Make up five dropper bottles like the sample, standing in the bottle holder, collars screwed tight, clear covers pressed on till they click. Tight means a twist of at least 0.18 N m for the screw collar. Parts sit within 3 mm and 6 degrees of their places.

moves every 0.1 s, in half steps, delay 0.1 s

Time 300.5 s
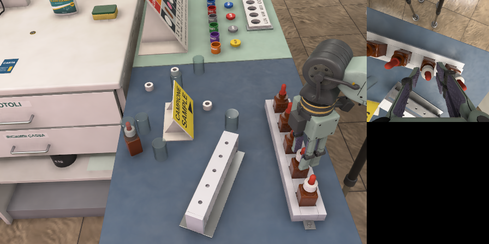C546 R557653369500600500539500408038e633608324

R500498500501402502500e505496502
R499500498501402502500e502502499
R500500500500400500500e500500500
R500500500500400500500e501500502
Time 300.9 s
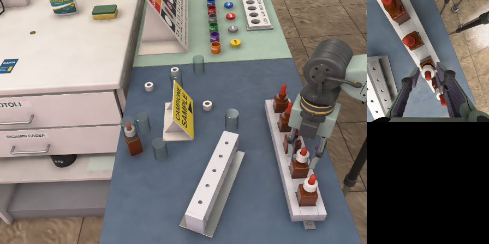C546 R557652369500600500592500460038e635603326

R500500500500400500500e503498501
R502502499500400500500e502500499
R500502500500400500500e498506496
R500500500500400500500e497508495
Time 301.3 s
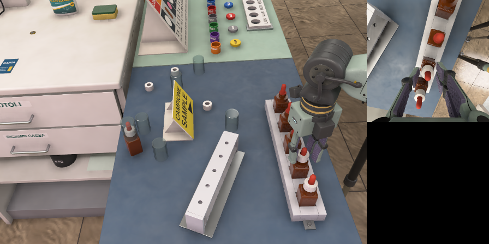C546 R557652369500600500597500526038e635603326

R500500500500400500500e504494503
R500500500500398500500e504494503
R500500500500400500500e499504498
R497500499500400500500e499502498
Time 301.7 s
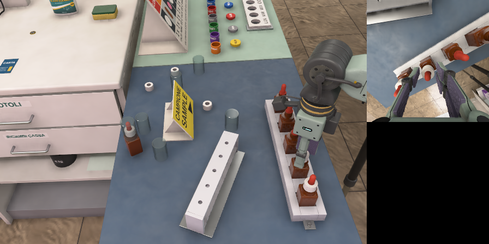C546 R557653369500600500544500590038e635603326

R500500500500402500500e500500500
R500498500500400500500e498506496
R500500500500400500500e501496502
R500500500500398500500e502492504
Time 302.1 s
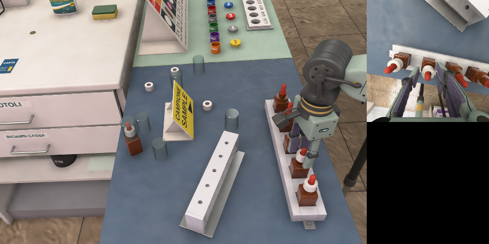C546 R556652369500600500472500596038e635604326

R501500502500400500500e500500500
R500498500500400500500e496506497
R500498500500398500500e497502499
R500500500500400500500e500500500
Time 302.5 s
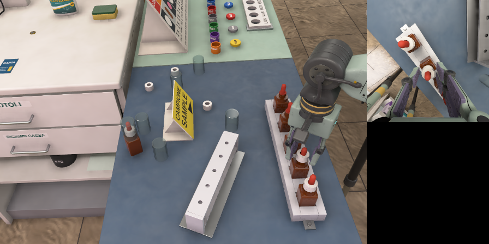C546 R556652369500600500413500550038e635603326

R500500500500402500500e496506497
R500500500500400500500e501498502
R500500500500404500500e504494505
R502500499500420500500e504496503
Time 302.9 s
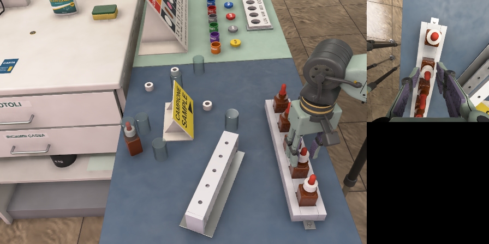C546 R556652369500600500403500476038e635603326

R502500499500440500500e504494505
R500500500500468500500
R500500500500490500500
R500500500
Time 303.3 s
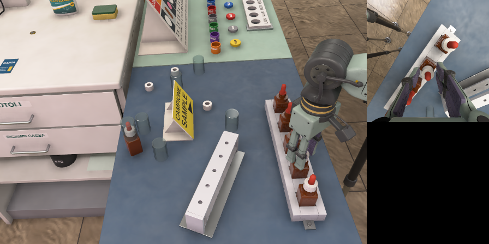C546 R557652369500600500418500443038e636602327

hold
R500500500500500500485
hold
hold
hold
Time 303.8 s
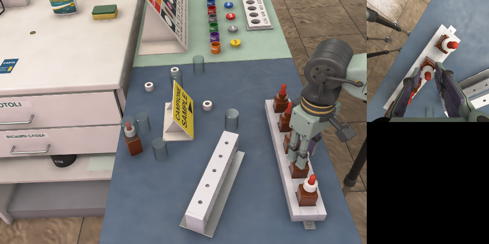C546 R557652369500600500418500443030e636602327

hold
hold
R500500500500500500497
R500500500500500500497
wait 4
R500502500500516500500
R500502500500534500500
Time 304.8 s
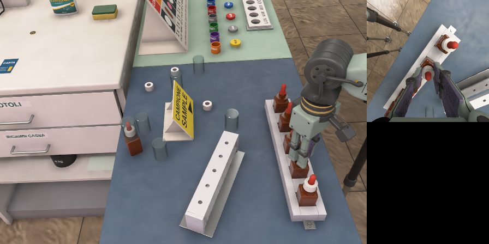C546 R557652369500600500418500443025e636602327

R500502500500540500500
R500502500500540500500
R500502500500540500500
R499504498500540500500
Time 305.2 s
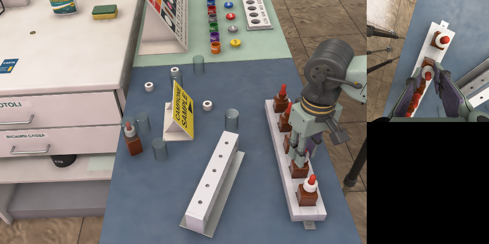C546 R557652369500600500406500466025e635606325

R497504499500538500500
R497504499499538498500
R499504498499538498500e497502499
R500504500500540500500e504494503
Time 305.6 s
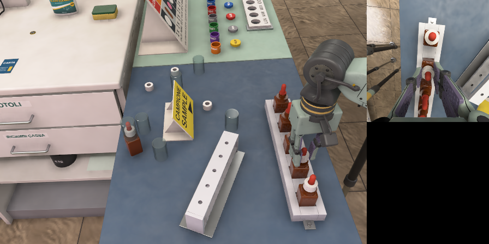C546 R557652369500600500400500495025e632611323

R500504500500540500500
R499502498500538500500
R499502498500538500500e503496501
R499502498500540500500e506488504
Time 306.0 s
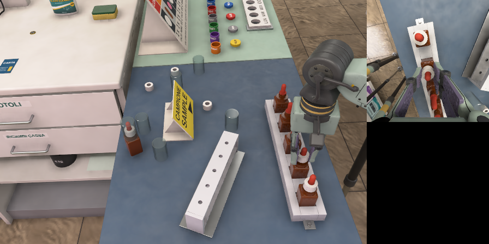C546 R557652369500600500403500525025e631612322

R499502498500540500500e497504499
R498502501500538500500e498500501
R498502501500538500500e504488505
R498502501500540500500e500498500
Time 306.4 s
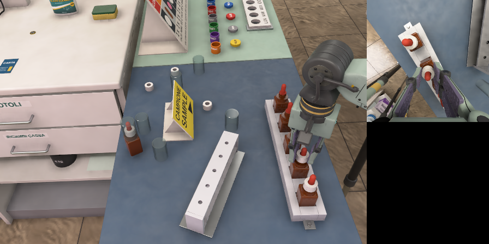C546 R556652369501600500413500549025e632611323

R499502503500540500500
R499502503500538500500e496504497
R499502503500540500500e504490505
R499502503500540500500
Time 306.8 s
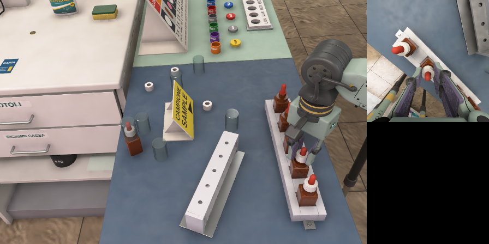C546 R556652369501600500433501575025e631611323

R498502501501538502500
R498504501501538502500e498506496
R498504501500540500500e506488504
R498504501500540500500e503500501
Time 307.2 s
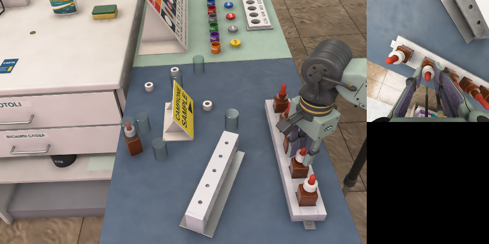C546 R556652369500600500455501589025e631611322

R500502500502538499500e495518494
R500502500502538499500e501506497
R500502500500538500500e506492504
R500502500501540502500e502502499
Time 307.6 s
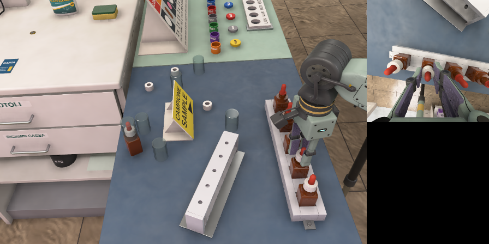C546 R556653369501600500487500599025e630611322

R500502500500538500500e499506498
R500502500500538500500e504490505
R498502501500538500500e504494503
R499502503500540500500
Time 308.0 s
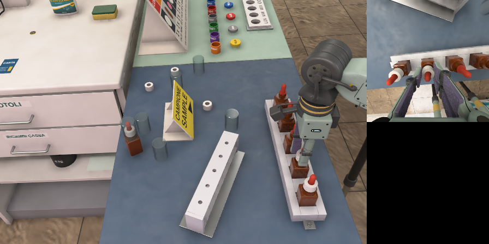C546 R556653369500600500516500599025e631611323

R501502502500540500500e496512495
R500502500500538500500e506492504
R500502500500538500500e505496502
R500502500500538500500e496512495
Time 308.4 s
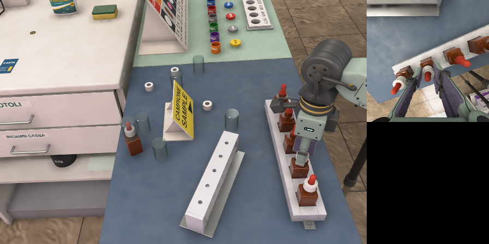C546 R556653369500600499545501589025e631611323

R498502501500538500500e495512494
R498502501500536500500e504490503
R498502501500522500500e509484505
Re505494502
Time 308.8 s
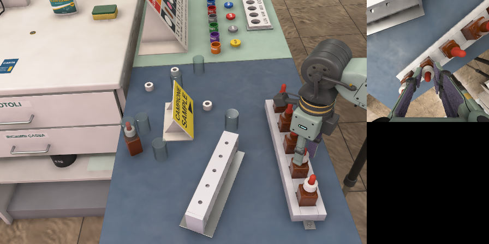C546 R556653369500600499568500573025e631611323

hold
hold
R500502500500516500500
R500504500500532500500e495516494
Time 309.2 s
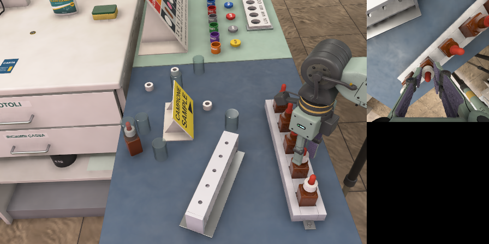C546 R556653369500600499572500570025e631610323

R500502500500538500500e505496502
R501502502500540500500e506492504
R501502502500538500500e498508496
R501502502500538500500e494516492
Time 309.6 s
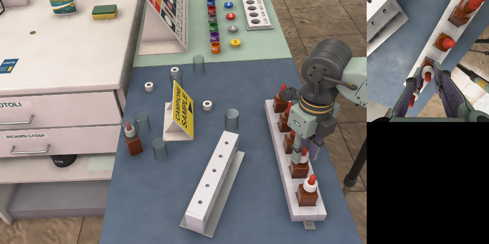C546 R556653369500600499589501546025e631610323

R500502500502540499500e503498501
R500502500502540499500e506492504
R501502502500538500500e496508497
R498502501500538500500e492516493
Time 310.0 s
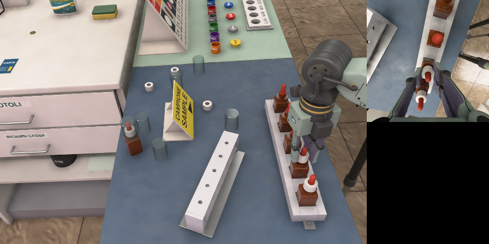C546 R556653369500600500598500522025e631611323

R498502501500538500500e501496502
R498502501500538500500e506490504
R500502500500540500500e499506498
R500502500500540500500e502502499
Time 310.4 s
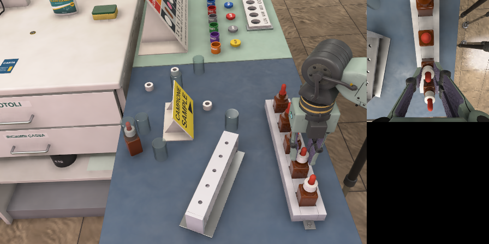C546 R556653369500600499599500489025e631611323

R500502500500538500500e506492504
R500502500500538500500e502502499
R500502500500538500500e495516494
R500504500500540500500e501504497
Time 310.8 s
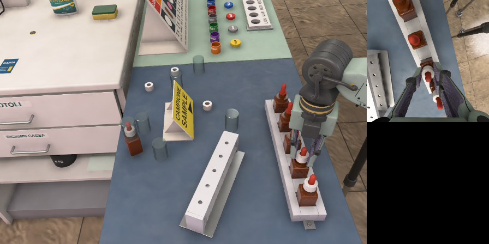C546 R557653369500600500592500461025e631611323

R500504500500540500500e506490504
R500504500500540500500e502500499
R500504500500538500500e492518493
R500504500500538500500e497506499
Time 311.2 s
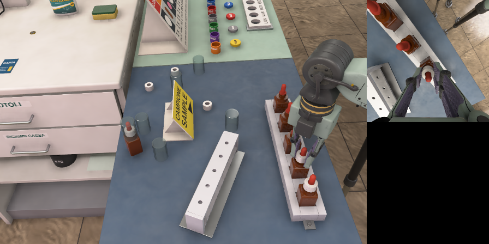C546 R557653369499600500578500438025e631611323

R500502500500538500500e506490504
R500502500500538500500e502500499
R500502500500540500500e499506498
R500502500500538500500e506492504
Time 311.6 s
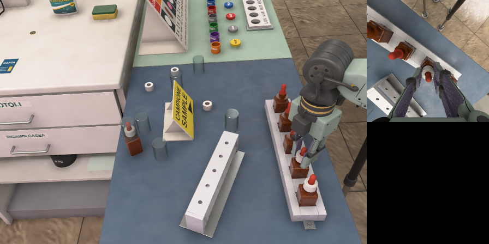C546 R557653369499600500554500416025e631612322

R500504500500538500500e505494502
R502504499500538500500e496512495
R500504500500540500500e494512496
R500504500500538500500e504492503
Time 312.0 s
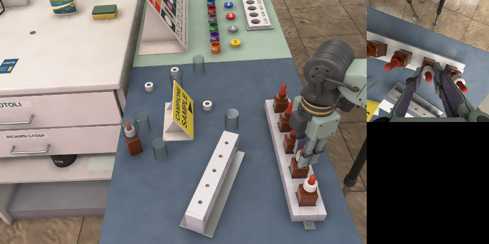C546 R557653369499600500527501404025e632612322

R500504500500538500500e502494504
R500504500500540500500e494512496
R500504500499540498500
R500504500499538498500
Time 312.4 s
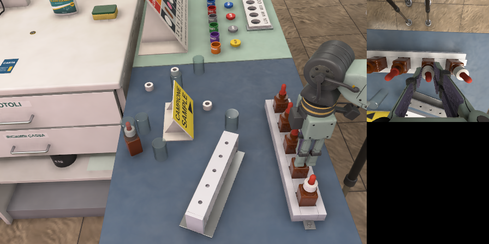C546 R557653369499600501501501400025e632612322

R499502498500538500500
R499502498500540500500
R499502498500540500500
R499502498500536500500
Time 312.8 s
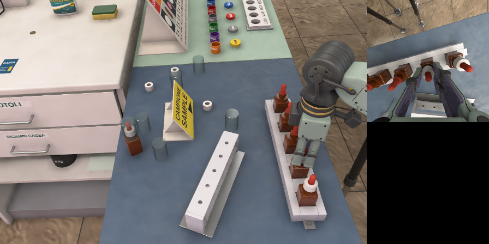C546 R557653369500600501468501405025e628618320

R500502500500522500500e495510498
hold
hold
hold
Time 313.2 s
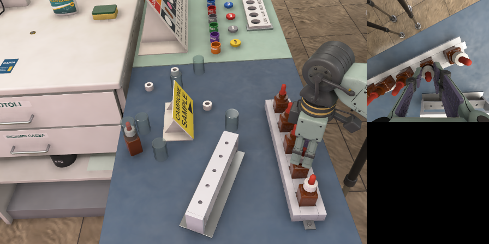C546 R557653369500600501455501411025e627621319

R500502500500498500513
hold
hold
hold
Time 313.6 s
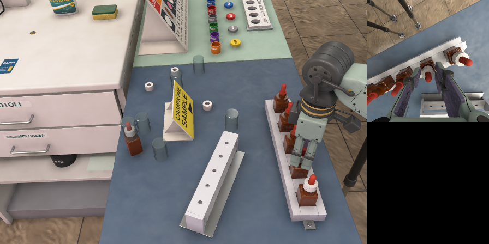C546 R557653369500600501456501410037e627621319

R499498498
R497498499
R497498499500488500500
R499500498500466500500
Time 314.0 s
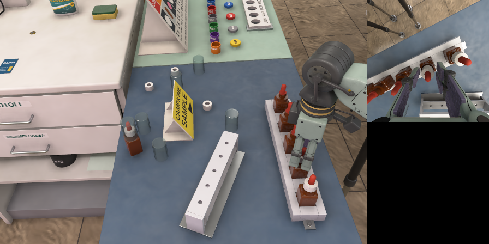C546 R556653369500600501457501410038e627621319

R500500500500440500500
R499500503500416500500e528446517
R500500500500402500500e534436524
R500500500500400500500e533438526
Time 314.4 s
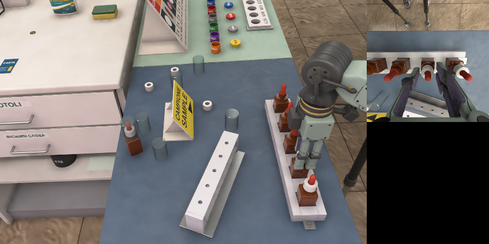C546 R556653369500600500507500400038e630613322

R500500500500400500500e524456522
R500500500500400500500e513476514
R499500498500400500500e506494504
R499500498500398500500e502500499
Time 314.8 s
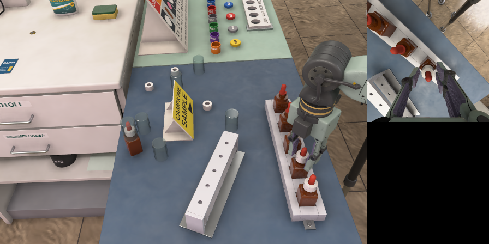C546 R556653369500600500573500432038e635603326

R499500498500398500500e502500499
R500500500498400501500e499502498
R500500500498400501500e497508495
R500500500500400500500e504496503
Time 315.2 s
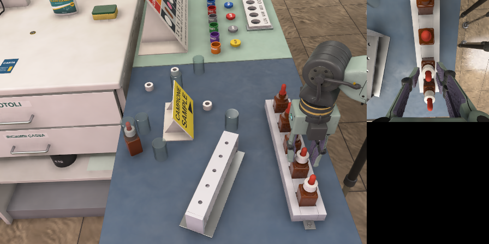C546 R556653369500600499600500503038e635603326

R500500500500400500500e504494505
R501500502500398500500e499504498
R500500500500398500500e497506495
R500502500500398500500e501500497
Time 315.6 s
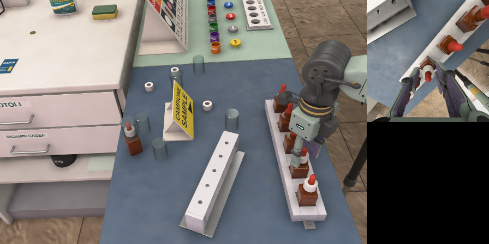C546 R556653369500600499570500571038e635603327

R500500500500400500500e502502499
R500498500500398500500e498508496
R500498500500398500500e503496501
R501500502500398500500e504490503
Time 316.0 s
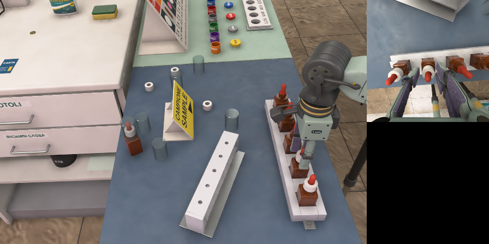C546 R556653369500600500502500600038e635604326

R501500502500398500500e499500498
R500500500500400500500e496506497
R499500498500400500500e500502500
R500500500500400500500e500502500
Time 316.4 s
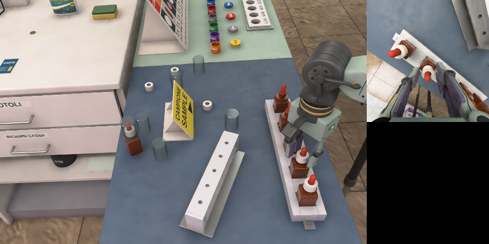C546 R556653369501600500432500573038e635603326

R500500500500400500500e496508497
R500502500500398500500e501496502
R500502500500400500500e502494504
R500500500500400500500e499502498
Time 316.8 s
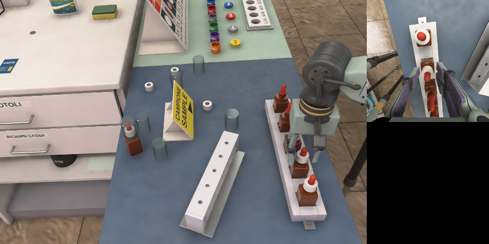C546 R556653369500600500400500506038e635603326

R500500500500408500500e501498502
R500500500500426500500e504494505
R502500499500454500500e504496503
R500500500500480500500
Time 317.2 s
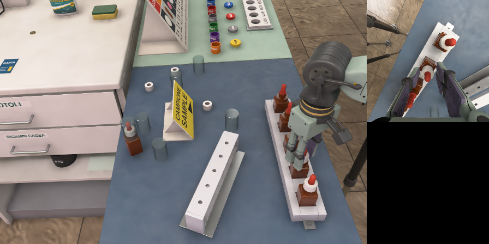C546 R556653369500600500415500447038e636603327

R500500500
hold
R500500500500500500485
hold
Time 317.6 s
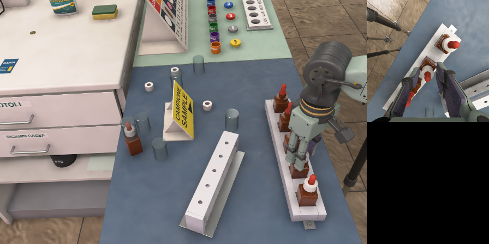C546 R556653369500600500418500443038e636602327

hold
hold
R500500500500502500497
hold
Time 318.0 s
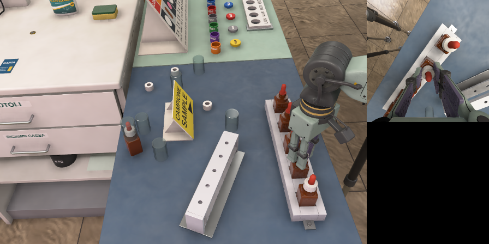C546 R556653369500600501418500442025e636602327

R500500500500500500497
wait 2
R500500500500516500500
R500500500500532500500
R500500500500538500500
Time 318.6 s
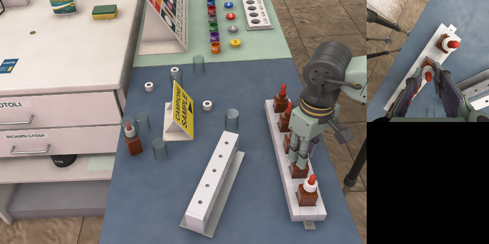C546 R557653369500600501415500447025e636603326

R500500500500538500500
R498500501500540500500
R498500501500538500500
R498500501500538500500
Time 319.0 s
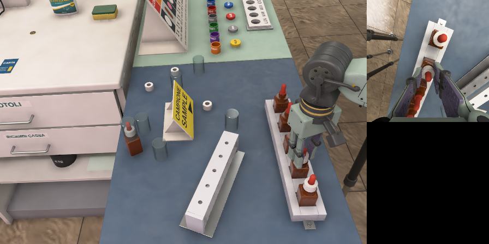C546 R556653369500600501404500473025e633608324

R500500500500538500500e486528489
R500500500500538500500e490518494
R500500500500538500500e504492505
R500500500500538500500e504492505
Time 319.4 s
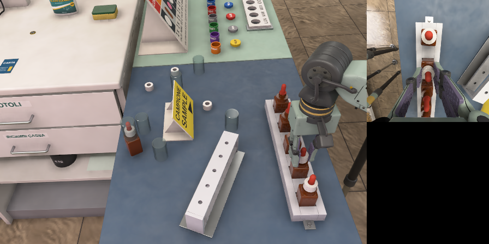C546 R556653369501600500400501502025e631612322

R500500500500538500500e499504498
R500500500500538500500e504494503
R500500500500536500500e506490504
R500500500500536500500e498504496
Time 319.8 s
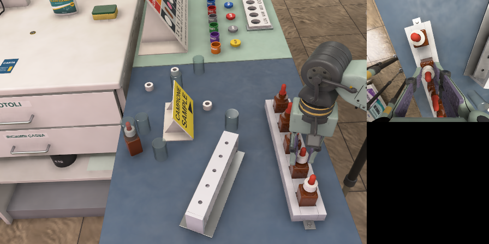C546 R556653369501600500405501530025e632611323

R500500500500538500500e492514493
R499500498500538500500e503496501
R499500498500538500500e507490505
R500500500500538500500e499504498
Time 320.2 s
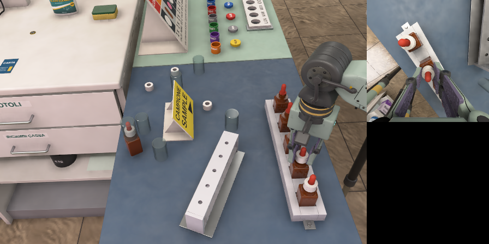C546 R556654369501600500417500556025e631611323

R500500500500538500500e493514495
R500500500500538500500e503494501
R501500502500538500500e506488504
R501500502500538500500
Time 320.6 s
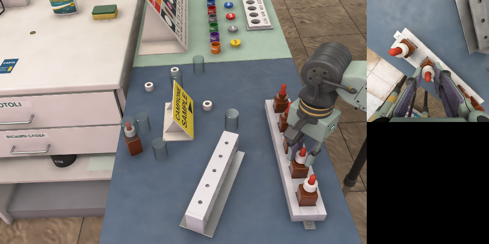C546 R556654369501600500437500577025e631611323

R500500500500538500500
R502500499500538500500e504496503
R502500499500538500500e510486506
R499500498500538500500e500502500
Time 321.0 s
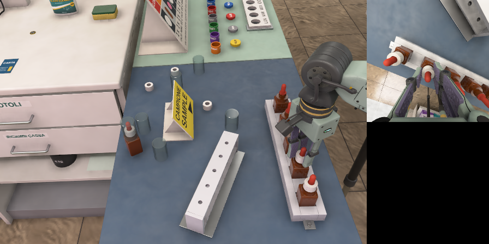C546 R556654369500600500461500592025e631612322

R499500498500538500500e493512495
R499500498500536500500e501494502
R500500500498536501500e504488505
R500500500498538501500e497504499
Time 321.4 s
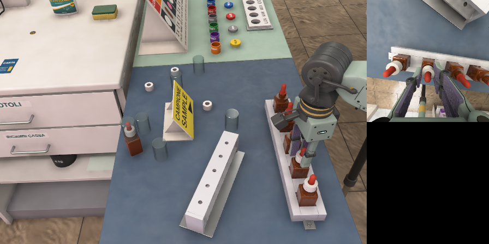C546 R556654369500600500486500599025e632612322

R498500501500538500500e491512495
R498500501500538500500e501494502
R500500500500538500500e504488505
R500500500500538500500
